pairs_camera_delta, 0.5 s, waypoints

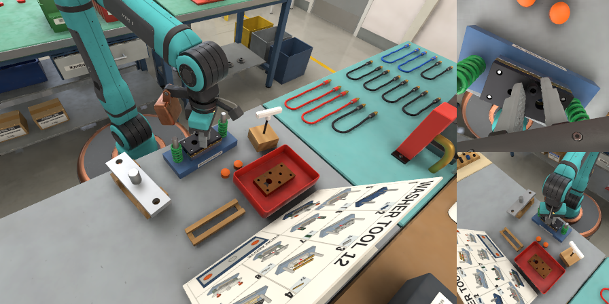R -65 -35 670, -6 63 77, -20 75 -63, 21. Camera 575, 6 -63 -77

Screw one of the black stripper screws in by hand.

position x=+0 y=-1 z=+0 rotation rx=+1.2 ry=-12.4 rz=-15.2
